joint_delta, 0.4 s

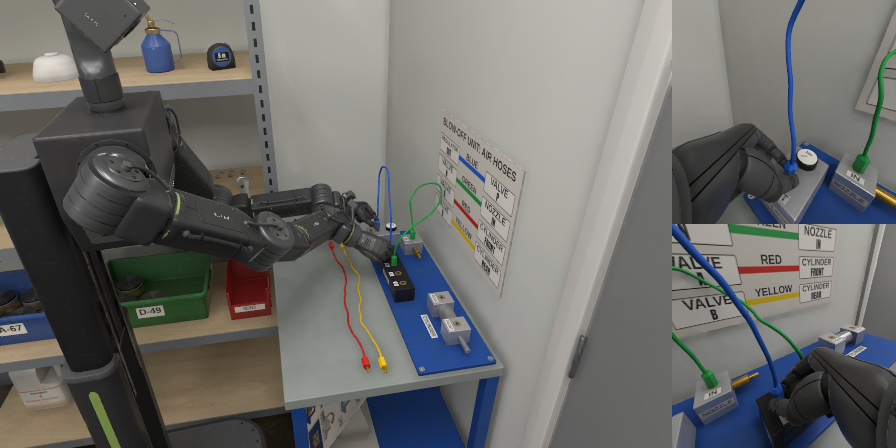R joints 49 -14 -77 39 -12 -61 150, 635 105 70, 58 41 -71, 59 -81 1, 1, tips 14 30 104, 14 50 106, 5 38 53, -8 36 47, -18 35 43. L joints 17 12 -10 80 -11 -43 91, 643 247 72, 60 -39 -70, -55 -84 -1, 1, tips 14 -30 104, 13 -51 105, 6 -38 52, -9 -36 47, -18 -35 43. Torso joints 871. Base. Camera 276 -891 767, 18 85 -50, 97 -22 -3

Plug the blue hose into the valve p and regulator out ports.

R509509483521523485500502t500498500i500502500m500500500r500500500l500500500 L501501500507504490496502t500502500i500498500m500500500r500500500l501501501 B500500500
